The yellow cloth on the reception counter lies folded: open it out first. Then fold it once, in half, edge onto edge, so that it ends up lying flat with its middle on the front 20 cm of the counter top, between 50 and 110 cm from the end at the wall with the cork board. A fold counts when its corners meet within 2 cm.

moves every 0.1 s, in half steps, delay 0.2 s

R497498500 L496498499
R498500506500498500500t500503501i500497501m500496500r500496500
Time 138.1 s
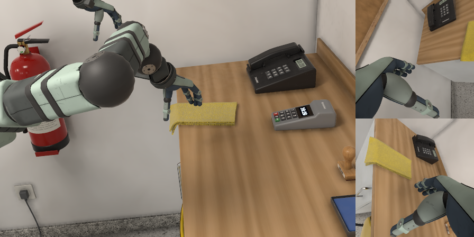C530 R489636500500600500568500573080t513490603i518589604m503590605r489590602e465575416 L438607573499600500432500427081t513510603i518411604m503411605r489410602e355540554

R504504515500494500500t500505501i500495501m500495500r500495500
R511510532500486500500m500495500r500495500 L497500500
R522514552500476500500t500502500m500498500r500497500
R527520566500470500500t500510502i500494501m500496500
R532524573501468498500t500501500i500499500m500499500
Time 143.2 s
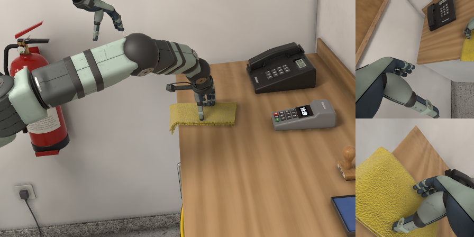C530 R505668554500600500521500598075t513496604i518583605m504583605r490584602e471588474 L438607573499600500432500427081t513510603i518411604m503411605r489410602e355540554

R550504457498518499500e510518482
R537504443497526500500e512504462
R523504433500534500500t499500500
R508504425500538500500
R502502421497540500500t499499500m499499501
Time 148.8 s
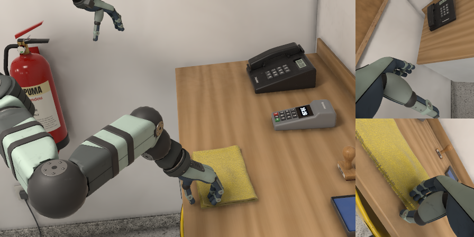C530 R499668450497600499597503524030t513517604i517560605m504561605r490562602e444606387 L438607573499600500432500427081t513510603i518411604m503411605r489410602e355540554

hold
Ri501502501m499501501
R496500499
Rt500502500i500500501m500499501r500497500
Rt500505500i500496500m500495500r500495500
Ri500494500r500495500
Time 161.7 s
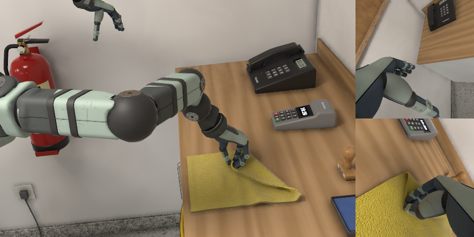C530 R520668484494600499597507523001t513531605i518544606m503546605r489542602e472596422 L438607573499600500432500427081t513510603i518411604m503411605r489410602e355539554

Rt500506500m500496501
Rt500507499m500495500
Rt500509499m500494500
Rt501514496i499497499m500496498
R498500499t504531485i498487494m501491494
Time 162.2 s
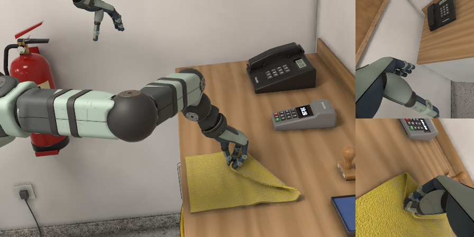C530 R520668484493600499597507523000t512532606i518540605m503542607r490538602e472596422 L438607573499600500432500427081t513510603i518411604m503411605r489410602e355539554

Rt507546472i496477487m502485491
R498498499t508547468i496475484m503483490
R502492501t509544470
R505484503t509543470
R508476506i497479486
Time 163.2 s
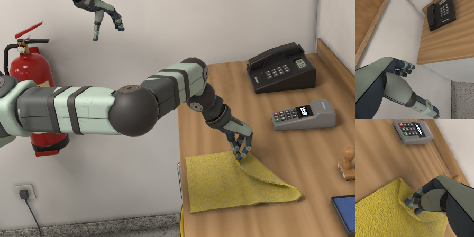C530 R523661486493600499597507523000t511541604i518537604m502544607r490538602e472593423 L438607573499600500432500427081t513510603i518411604m503411605r489410602e355539554

hold
hold
R505492503
R518486510
R538476522
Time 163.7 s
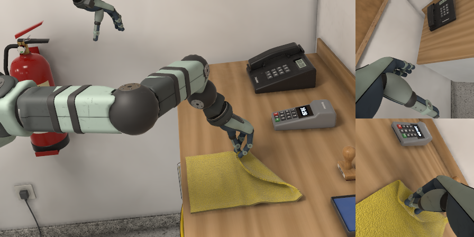C530 R524661486493600498597507523000t511541604i518537604m502544607r490538602e472593424 L438607573499600500432500427081t513510603i518411604m503411605r489410602e355539554

R554470531499498502500
R555480529498490506500
R546498525496482509500
R536512518495476514500
R530518516495474514500
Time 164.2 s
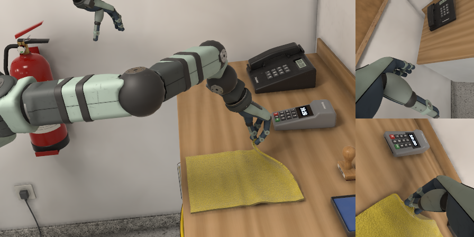C530 R537657492489599496595512529000t511541604i518537604m502544607r490538602e475590438 L438607573499600500432500427081t513510603i518411604m503411605r489410602e355539554

R524520512496480509500
R521518512498486506500
R519522511
R519524511
R517526507500502500500
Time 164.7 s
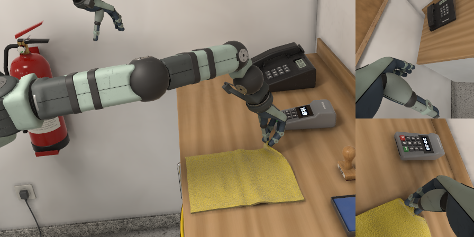C530 R544661496481598491587521544000t511541604i518537604m502544607r490538602e476592452 L438607573499600500432500427081t513510603i518411604m503411605r489410602e355539554

R514518508
hold
R497496500500500497500
hold
hold
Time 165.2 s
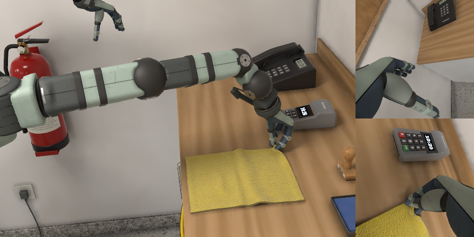C530 R548666498481598491588521544000t511541604i518537604m502544607r490538602e474599468 L438607573499600500432499427081t513510603i518411604m503411605r489410602e354539554

hold
hold
R494498501500500500500t508537475i497481488m503483490r499501500
Rt504518490i499495497m502494495r499508501
Rt502492499i501510501m501507498r500512501
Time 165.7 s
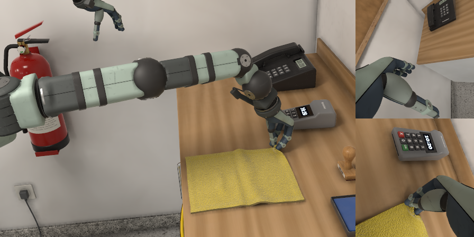C530 R549666498482598491588521544000t511541604i518537604m502544607r490538602e474599468 L438607573499600500432500427081t513510603i518411604m503411605r489410602e355539554

Rt502483501i501516502m501511499r500512500
Rt501478501m501509498r501508499
Rt502477502m501507499r500507499
Rt500492501i499504500m500502500r500504500
Rt500500501m500499500
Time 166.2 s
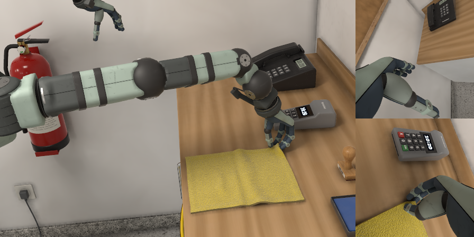C530 R549666498481598491588521544014t513527604i519552606m503555605r490551602e474599468 L438607573499600500432500427081t513510603i518411604m503411605r489410602e355539554

R492490497t500500501i499504499m500502500r500504500
R492476497t500497500i499506500m500504500r500506500
R492464497m500505500
R492458497501502498500
R490468493501510496500
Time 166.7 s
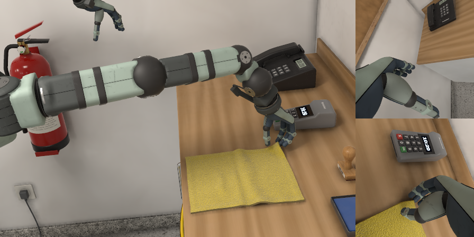C530 R549662498482598491588521544026t513520605i517559605m503559605r489559602e474597467 L438607573499600500432500427081t513510603i518411604m503411605r489410602e354539554

R490480493501520491500
R491486491503528485500e510500434
R491490491504532483500
R491492489504532483500
R490494493504532483500
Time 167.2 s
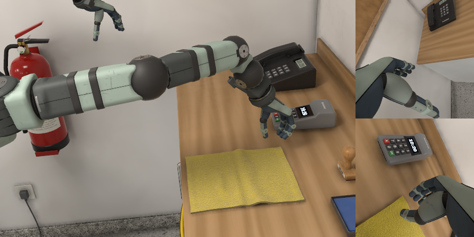C530 R548657496490599496596511526028t512519605i517559605m503560605r489560602e476593452 L438607573499600500432500427081t513510603i518411604m503411605r489410602e355539554

R492496494503526485500
R493498495502518490500
R493498495502512494500
hold
hold
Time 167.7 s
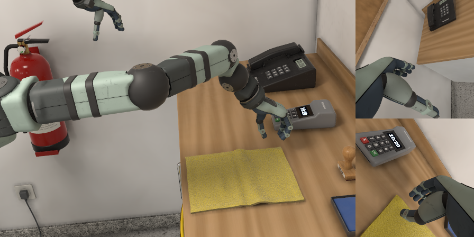C530 R547657495500600500600500505028t512519605i517559605m503560605r489560602e476594446 L438607573499600500432500427081t513510603i518411604m503411605r489410602e354539554

hold
R497498500
hold
R501508498
R503520495
R506532495500502500500
R508536496
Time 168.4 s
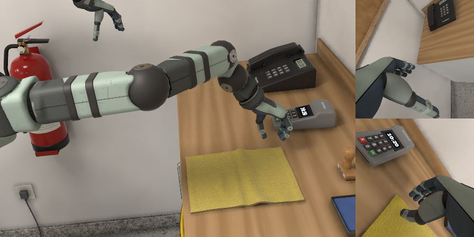C530 R547658495500600500600500505028t512519605i517559605m503560605r489560602e476594446 L438607573499600500432500427081t513510603i518411604m503411605r489410602e354539554

R502534497500502500500
R500526497
R498520499
R496516499
R496510499
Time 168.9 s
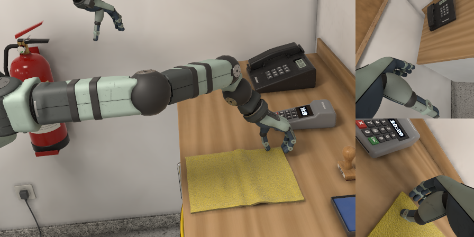C530 R549667494500600500600500503028t512519605i517559605m503560605r489560602e477598448 L438607573499600500432500427081t513510603i518411604m503411605r489410602e354539554

hold
hold
Ri501501500
hold
R496500499t501499500
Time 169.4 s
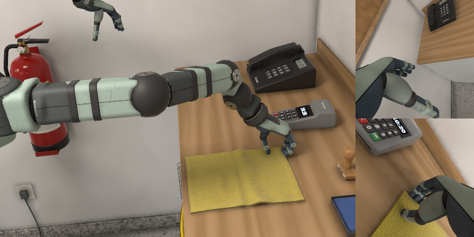C530 R549669494500600500600500503028t512519604i518560605m503560605r489560602e477599449 L438607573499600500432500427081t513510603i518411604m503411605r489410602e355540554

Rt501502500i500498500m500498500r500498500
Rt500504500i500495500m500495500r500495500
Rr500495500
Rt500504500i500495500m500495500r500495500
R498500499t501504500i500495500m500495500r500495500
Rt501504500i500495500m500495500r500495500
Rt501505500i500494500m500495500r500495500
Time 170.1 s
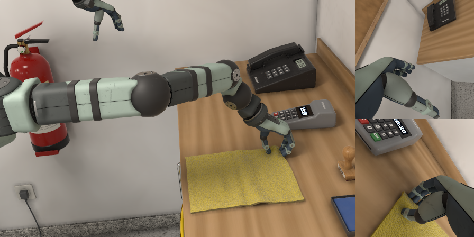C530 R549669494500600500600500503020t512522604i518555605m503555605r489555602e477599449 L438607573499600500432500427081t513510603i518411604m503411605r489410602e355540554

Rt500505500i500494500m500495500r500495500
Rt500505500i500494500m500495500r500495500
Rt500506500i500494500m500495500r500494500
Rt500506500i500494499m500495500r500494500
Rt500507500i500493499m500495500r500494500
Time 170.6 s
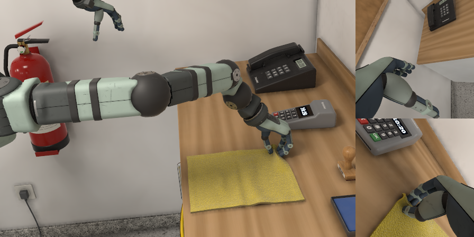C530 R549669494500600500600500503008t512526605i518547606m503547605r489547602e477599449 L438607573499600500432500427081t513510603i518411604m503411605r489410602e355540554

Rt500505499i499493498m500494500r500494500
Rt501503499i499494498m500494499
Rt501513496m500496498
Rt504531487i498486493m501493495
Rt507544475i497478487m501489492
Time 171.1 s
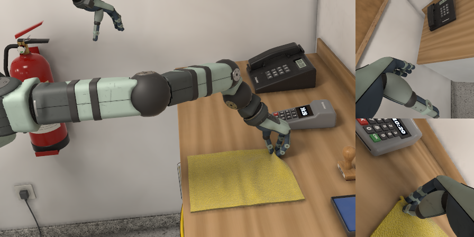C530 R549668494500600500600500503003t512527606i518542605m503542606r489539603e477599449 L438607573499600500432500427081t513510603i518411604m503411605r489410602e355540554

Rt508547469i497474484m501486491
R496500499i496474485
R491490499
R485480497t508544470
R480470498t508545470i497474484m501484491
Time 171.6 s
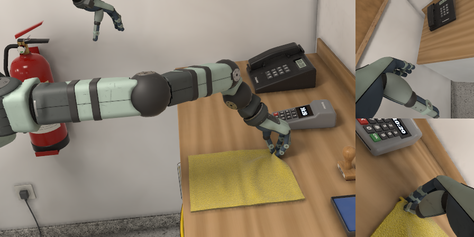C530 R549668494500600500600500503000t512531605i518543606m504544606r489539603e477598448 L438607573499600500432500427081t513510603i518411604m503411605r489410602e355540554

R477462498
R478464499
R483472500
R490486500
R496494499i497473484
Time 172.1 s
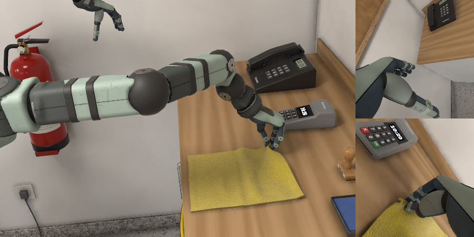C530 R545661494500600500600500503000t511531605i518542606m502544606r489539603e476595444 L438607573499600500432500427081t513510603i518411604m503411605r489410602e354539554

hold
hold
hold
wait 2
R496496499
hold
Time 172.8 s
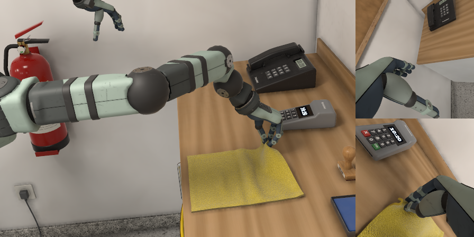C530 R544660494500600500600500503000t511531605i518542606m502544606r489539603e476594443 L438607573499600500432500427081t513510603i518411604m503411605r489410602e354539554

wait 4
R483492500e501504496
R467484499e500500486
R443472497e496496471
R421464498
R405472497499496502500
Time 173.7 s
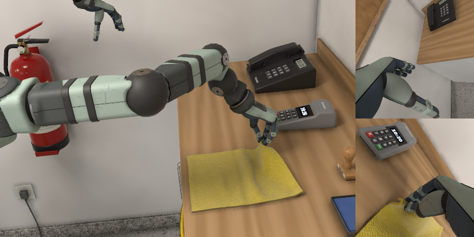C530 R538657494500600500600500503000t511531605i518542606m502544606r489539603e476594439 L438607573499600500432500427081t513510603i518411604m503411605r489410602e354539554

R396490498499492504500e492480470
R399510498500490507500e492470477
R405524497499488509500e493474483
R419530497e496482495
R435532498e499486504
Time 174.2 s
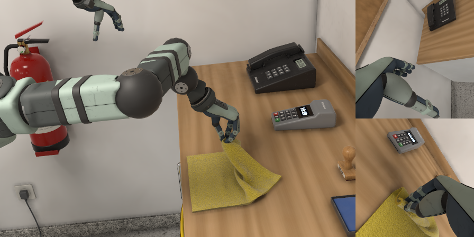C530 R512656493497600500599503511000t511531605i518542606m502544606r489539603e474588431 L438607573499600500432500427081t513510603i518411604m503411605r489410602e355540554

R452528498500500503500e500486510
R467520499e500488510
R481510499e500492507
Re501498506
hold
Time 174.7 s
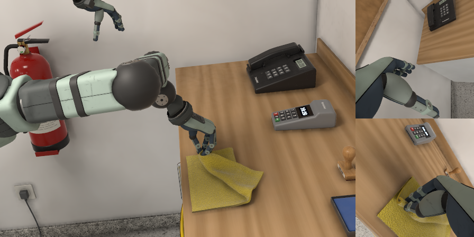C530 R501663492495600500599505512000t511531605i518542606m502544606r489539603e474585432 L438607573499600500432500427081t513510603i518411604m503411605r489410602e355540554

hold
R497498500
hold
R494500501
R489504502
R483506503e501492513
R482506505e501490516
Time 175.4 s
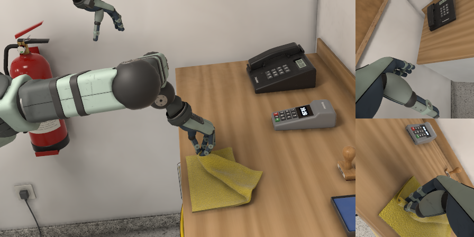C530 R500663492495600500599505512000t511531605i518542606m502544606r489539603e474585432 L438607573499600500432500427081t513510603i518411604m503411605r489410602e355539554

R485504504e501492513
Re501498506
hold
hold
hold
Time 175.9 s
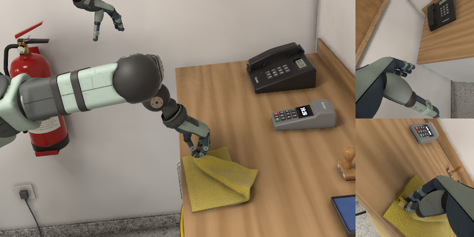C530 R498665493495600500599505512000t511531605i518542606m502544606r489539603e474584434 L438607573499600500432500427081t513510603i518411604m503411605r489410602e355539554

hold
Rt508544471i497474484
Rt506535481i498482490m502490494r500504500
Rt503513494i500501499m501502498r500510500
Rt501495499i500512501m501509499r499515500
Rt501492500i500512500m499509499r500512500
Rt501490501i499510499m500509500r500508500
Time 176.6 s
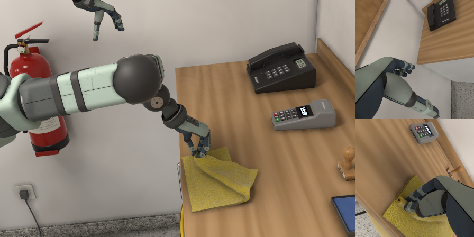C530 R498665493495600500599505512001t512532604i518545606m504547606r489544602e474584434 L438607573499600500432500427081t513510603i518411604m503411605r489410602e355539554

Rt500494501i500504499m500504500
Rt500498500i500500499m500501500
Rt500499500i500499500r500502500
R497486500t500496500i500503500m500504500r500505500e498484503
R498472499t500495500i500505500m500505500r500506500e494474501
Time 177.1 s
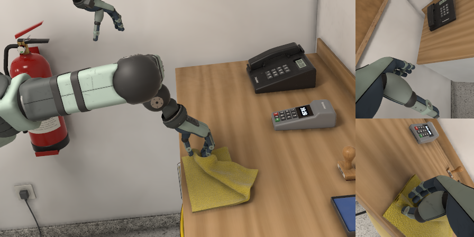C530 R498665493495600500599505512019t513524605i518555605m503555605r489555602e474584434 L438607573499600500432500427081t513510603i518411604m503411605r489410602e355539554

R505464493e492476490
R514464488500498500500e490478483
R521474483500494500500e490486476
R524484480500490500500
R527490480500480497500
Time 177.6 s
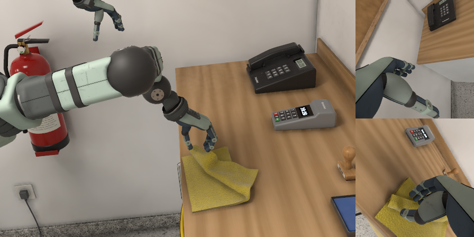C530 R500658492495600500599505513028t513519605i518560605m503560605r489561602e472578430 L438607573499600500432500427081t513510603i518411604m503411605r489410602e355540554

R529490479501470498500
R534492475501464498500
R540494472501462498500
R543494467502462497500
R547494464502462497500
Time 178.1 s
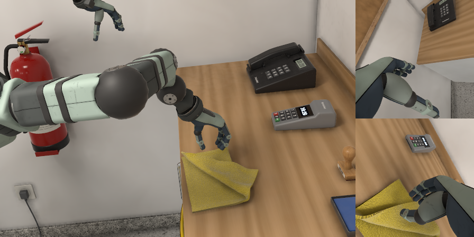C530 R509656485496600499593504536028t513519605i518560605m503560605r489561602e468586415 L438607573499600500432500427081t513510603i518411604m503411605r489410602e355540554

R550494464500464497500
R552494464500464497500
R552494464501462498500
R550494464501462498500
R547494464501464496500
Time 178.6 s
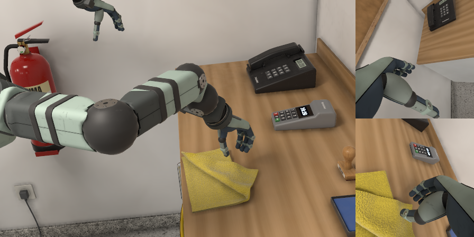C530 R523655476498600499576502565028t513519605i518560605m503560605r489561602e464593407 L438607573499600500432500427081t513510603i518411604m503411605r489410602e355540554

R545494468501468496500
R532496476501476498500
R518496485500484500500
R507496493
hold
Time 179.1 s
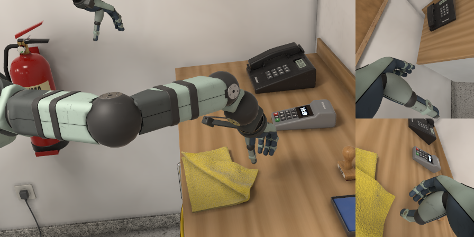C530 R535654468500600500554500584028t513519605i518560605m503560605r489561602e467590412 L438607573499600500432500427081t513510603i518411604m503411605r489410602e354540554

hold
hold
R489506505500496500500
R483516510500492500500
R472532519500486500500
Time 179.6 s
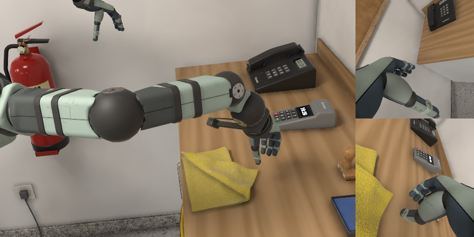C530 R536654468500600500552500586028t513519605i518560605m503560605r489561602e467589412 L438607573499600500432500427081t513510603i518411604m503411605r489410602e354540554

R464542524501482498500
R468538521501484498500
R478530514500490500500
R486524510500494500500
R489522505
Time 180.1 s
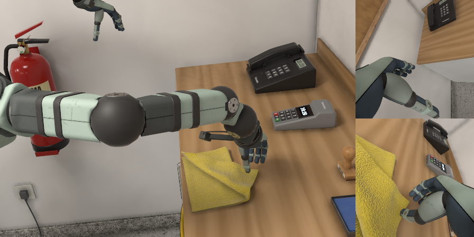C530 R529664473500600500541500591028t513519605i518560605m503560605r489561602e467591413 L438607573499600500432500427081t513510603i518411604m503411605r489410602e354540554

R493520503
R496518499
hold
R497502498
hold
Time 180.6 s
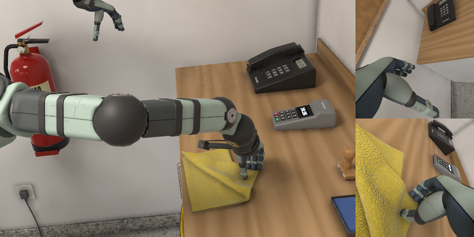C530 R528669474500600500539500592028t513519605i518560605m503560605r489561602e468592414 L438607573499600500432500427081t513510603i518411604m503411605r489410602e355540554

hold
R497500498i500500501
R497498498t500502500m500499501r500497500
Rt500506500i500496500m500496500r500494500
Ri500494500m500495500
Rt500505500i500494500m500495500r500494500
Rt500505500i500495500m500495500r500494500
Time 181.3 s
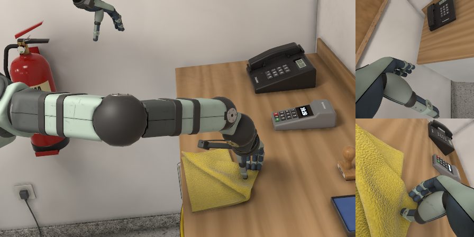C530 R528669474500600500539500592022t513522605i518557605m503557605r489556603e468592413 L438607573499600500432500427081t513510603i518411604m503411605r489410602e355540554

Ri500494500m500495500r500494500
Rt500505500i500494500m500495500r500494500
Rt500505500i500494500m500495500r500494500
Rt500506500i500493500m500495500r500494500
Rt500506499i500493499m500495500r500494499
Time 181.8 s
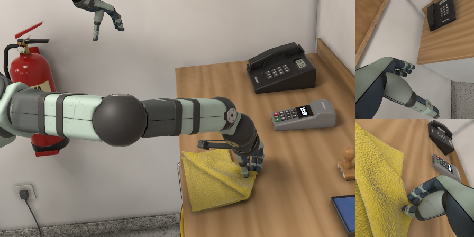C530 R528669474500600500539500592009t513528605i518549606m503549605r489548603e468592413 L438607573499600500432500427081t513510603i518411604m503411605r489410602e355540554

Rt500507499i500492498m500495500r501493499
Rt500508499i500492498m500495500
Rt500503499m500494500r500496500
Ri499498499m500494499
Rt500507498i499497499m500498499
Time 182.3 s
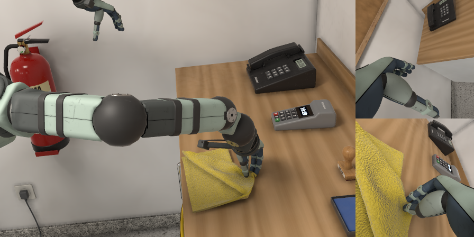C530 R528668474500600500539500592002t513529606i519544606m503544606r490539602e468592413 L438607573499600500432500427081t513510603i518411604m503411605r489410602e355540554

Rt502525491i498489495m501494496
Rt505539480i497479489m501490493
Rt507547469i496473484m501486491
R497500498
R493492495t507545469i496473484
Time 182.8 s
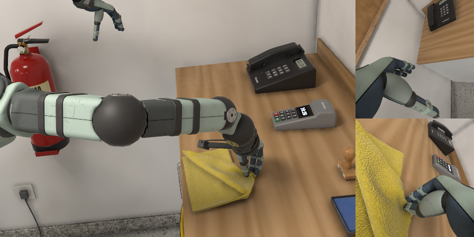C530 R528668474500600500539500592000t513531605i518543606m506544606r489538602e468592413 L438607573499600500432500427081t513510603i518411604m503411605r489410602e355540554

R489480492
R482470490
R481464489m500485491
R482466490
R487472491
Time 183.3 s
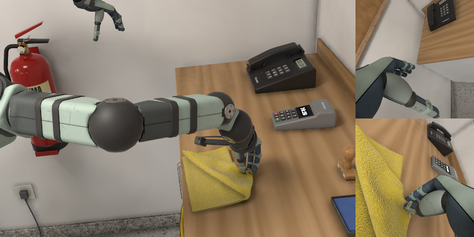C530 R526663472500600500540500592000t513532605i518544606m504544606r489538602e465593409 L438607573499600500432500427081t513510603i518411604m503411605r489410602e355540554

R491482496
hold
hold
hold
hold
hold
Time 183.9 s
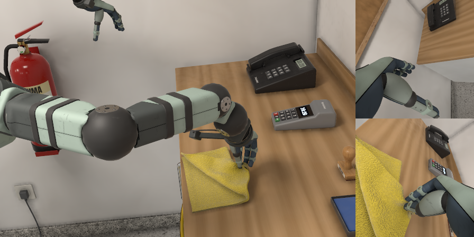C530 R524660471500600500540500592000t513532605i518543606m504544606r489538602e464594407 L438607573499600500432500427081t513510603i518411604m503411605r489410602e355540554

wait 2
R490492490
R479484481
R461472465
R450466453500502500500
R457476460499514502500
R471492475497526500500
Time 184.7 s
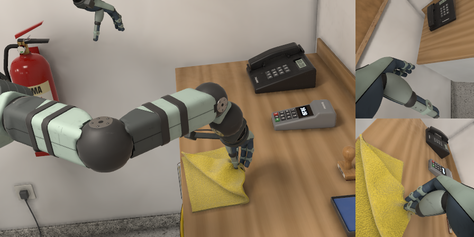C530 R519656465500600500540500592000t513532605i518543606m504544606r489538602e458604399 L438607573499600500432500427081t513510603i518411604m503411605r489410602e355540554

R480500486497532500500e480524483
R484502489498534503500
R485504487498536503500
R485506487499536502500
R485506487499536502500
